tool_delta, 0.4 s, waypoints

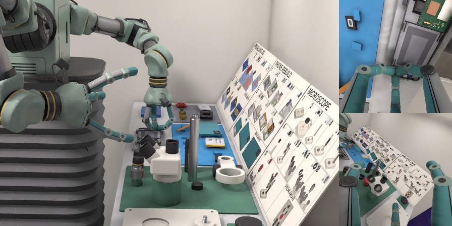R -99 284 1179, 80 7 59, 59 -3 -80, 142, tips 0 -82 147, 71 41 147, -71 41 147. L -26 529 1812, 0 100 0, -70 0 -72, 4, tips 0 9 132, 9 -5 132, -9 -5 132. Base. Camera 1313, 1 25 97, 100 -3 0

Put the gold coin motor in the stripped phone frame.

R500500500500500500500 L500500500500500500504t500503500i502499500m498499500 B500500500
